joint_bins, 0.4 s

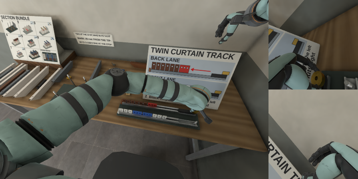R joints 95 72 -67 97 91 -76 69, 606 -232 339, 20 2 -98, 97 9 21, 26, tips 13 20 105, 18 58 106, 4 59 105. L joints 89 0 -84 71 68 -63 74, 433 -230 53, -1 0 -100, -71 71 1, 13, tips 5 -21 105, 21 -56 106, 6 -38 58. Torso joints 268. Base. Head 12 46. Camera 124 14 549, 61 14 -78, 20 -98 -2

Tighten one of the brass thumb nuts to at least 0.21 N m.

128 128 128 128 128 128 128 82 128 128 128 128 128 128 128 128 128 128 128 128 128 128 128 128 12 121 134 130 135 123 130 128 128 128 128 128 128 128 128 128
